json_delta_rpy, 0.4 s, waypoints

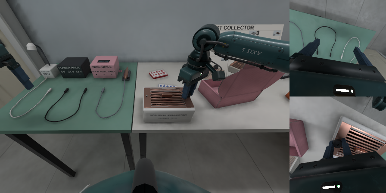R 467 -173 93, 0 0 -100, -58 81 0, 26. L 415 433 176, 0 0 -100, 0 100 0, 110. Base. Head 0 42. Camera 113 0 399, 74 0 -67, 0 -100 0

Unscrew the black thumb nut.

{"right": {"position": {"x": -1.0, "y": 0.8, "z": 0.0}, "grip": 0.20}, "left": {"position": {"x": 0.1, "y": 0.4, "z": -0.3}}, "base": {"forward": 0.5, "left": -0.1, "turn_left": 0.0}, "head": {"pan": 0.1, "tilt": 0.0}}
